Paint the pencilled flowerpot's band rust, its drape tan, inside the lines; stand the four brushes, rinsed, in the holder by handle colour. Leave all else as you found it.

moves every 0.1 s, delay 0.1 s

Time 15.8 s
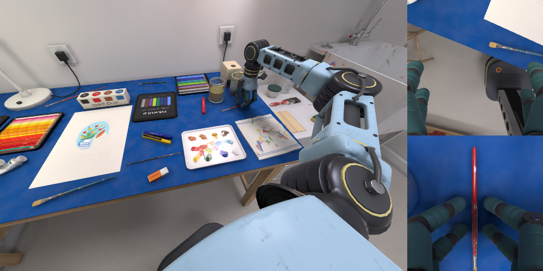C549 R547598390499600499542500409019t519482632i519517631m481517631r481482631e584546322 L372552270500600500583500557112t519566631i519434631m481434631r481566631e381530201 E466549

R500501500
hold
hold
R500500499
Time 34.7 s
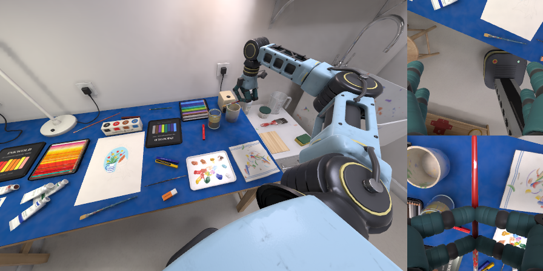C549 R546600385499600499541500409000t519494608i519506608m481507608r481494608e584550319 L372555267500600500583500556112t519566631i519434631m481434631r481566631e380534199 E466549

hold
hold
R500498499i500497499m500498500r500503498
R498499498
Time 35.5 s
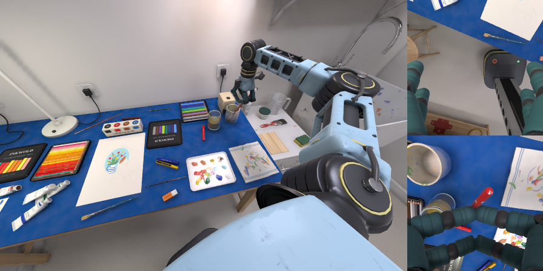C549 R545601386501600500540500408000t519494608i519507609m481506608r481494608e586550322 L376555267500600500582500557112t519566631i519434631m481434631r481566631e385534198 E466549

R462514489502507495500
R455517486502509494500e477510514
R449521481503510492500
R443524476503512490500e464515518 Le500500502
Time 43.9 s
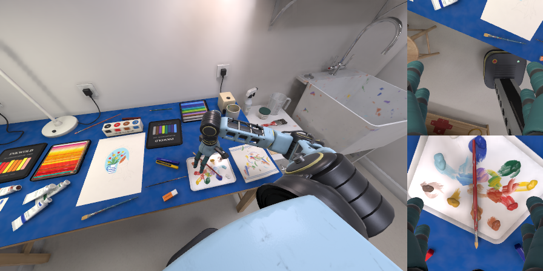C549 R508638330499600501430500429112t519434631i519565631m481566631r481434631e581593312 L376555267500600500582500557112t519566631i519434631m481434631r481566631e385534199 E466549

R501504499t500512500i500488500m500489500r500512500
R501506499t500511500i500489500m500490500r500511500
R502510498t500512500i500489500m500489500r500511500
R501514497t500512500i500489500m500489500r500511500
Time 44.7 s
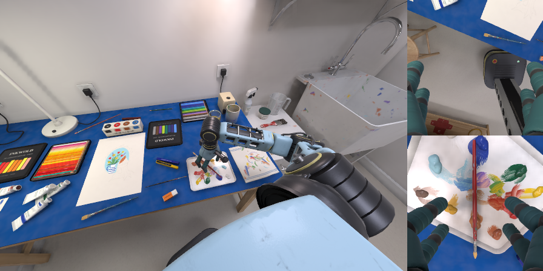C549 R508644329500600501431501428057t519465631i519538631m481540632r481462631e582594310 L376555267500600500582500557112t519566631i519434631m481434631r481566631e385534199 E466549

R502511498t500512500i500488500m500489500r500512500e500505495
R502509499t500512500i500488500m500488500r500512500
Rt500506500i500487500m500487500r500513500
R501502499t500504500i500494500m500488500r500506500
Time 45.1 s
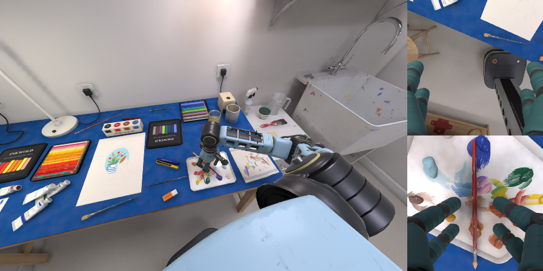C549 R509648329500600502431501428028t519480631i519524631m481527632r481475631e582595309 L376555267500600500582500557112t519566631i519434631m481434631r481566631e385534199 E466549

Ri500494500m500493500r500506500
Rt500503499i500496499m500496499r500504499
Rt500501500i500498500r500502500
Rr500501500
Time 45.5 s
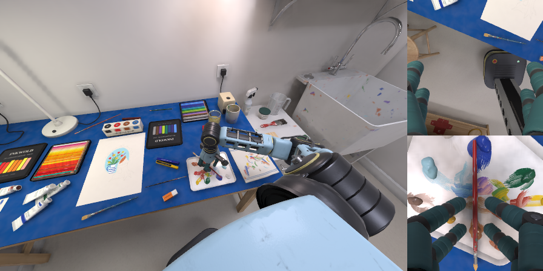C549 R509649329499600502431501428018t519483631i519517631m481517631r481483631e582596309 L376555267500600500582500557112t519566631i519434631m481434631r481566631e385534199 E466549

R501500499
R500502499
R500503499
R500504499
R500503500
R501503500
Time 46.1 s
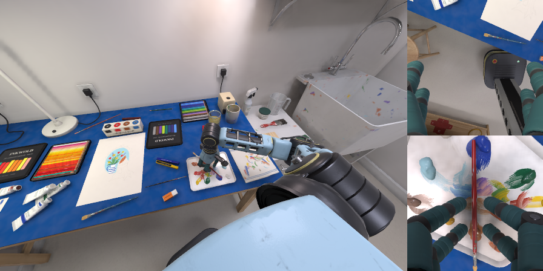C549 R509650328500600501431501428018t519483631i519517631m481517631r481483631e582596309 L376555267500600500582500557112t519566631i519434631m481434631r481566631e385534199 E466549

R501503500
R501503500
R500503500
R500502500
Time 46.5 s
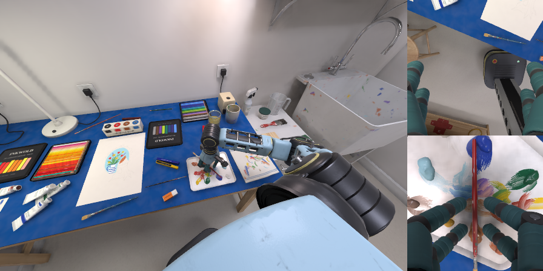C549 R509651329500600502431501428018t519483631i519517631m481517631r481483631e582596308 L376555267500600500582500557112t519566631i519434631m481434631r481566631e385534199 E466549

R500502500
hold
R501501500
R501500500
hold
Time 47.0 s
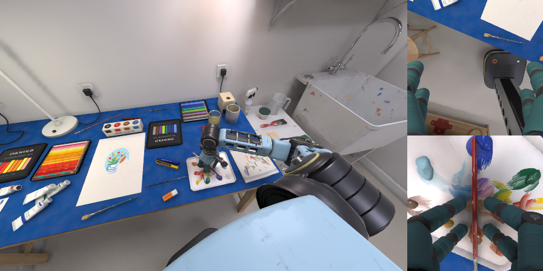C549 R508652329500600501431501428018t519483631i519517631m481517631r481483631e582596308 L376555267500600500582500557112t519566631i519434631m481434631r481566631e385534199 E466549

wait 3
Ri500499499
Rt500506500i500494500m500496501r500506500
Rm500496500
Rt500506500m500495500r500506500
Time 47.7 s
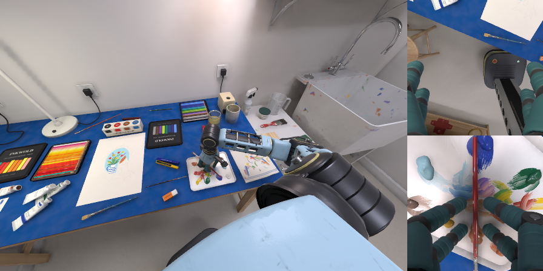C549 R509652329500600502431501428013t519486631i519515631m481515631r481485631e582596308 L376555267500600500582500557112t519566631i519434631m481434631r481566631e385534199 E466549

Rt500506500i500495500m500494500r500506500
Rt500506500i500494500r500506500
Rt500506500i500494500m500495500r500506500
Rt500502499i500497499m500497499r500503499
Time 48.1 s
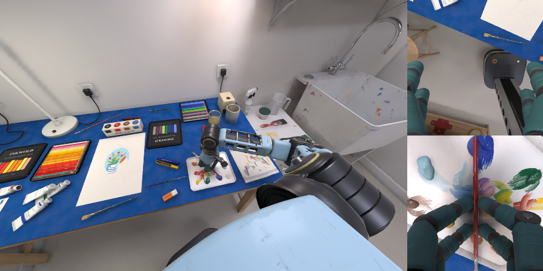C549 R508651329500600502431501428002t519492632i519510632m481511632r481491632e582596308 L376555267500600500582500557112t519566631i519434631m481434631r481566631e385534199 E466549

Rt500505497i500492496m500492496r500508496
hold
hold
Ri500494497
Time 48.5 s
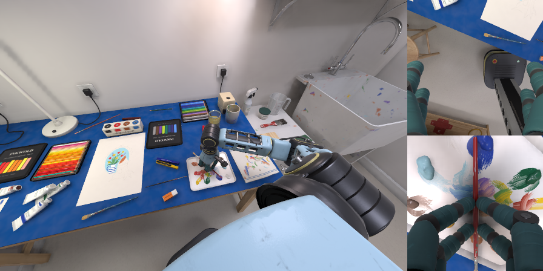C549 R508652329500600502431501428000t519493631i519509631m481510631r481491631e582596308 L376555267500600500582500557112t519566631i519434631m481434631r481566631e385534199 E466549

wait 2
R500498499
R500497499
R500494499
R500494499t500501499
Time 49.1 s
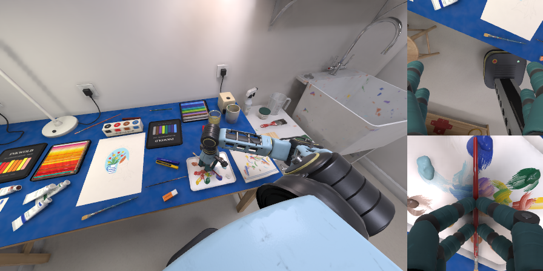C549 R508651329500600502431501428000t519495630i519506630m481508630r481494630e582596309 L376555267500600500582500557112t519566631i519434631m481434631r481566631e385534199 E466549

R500492500t500501499i500497499
R500490500
Rt500502500i500497499
R501495499
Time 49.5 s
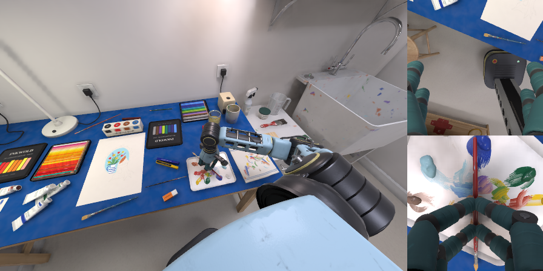C549 R508648329499600502431501428000t519495629i519505629m481506629r481496630e582595309 L376555267500600500582500557112t519566631i519434631m481434631r481566631e385534199 E466549

hold
Rm500497499
Rt500502499
hold
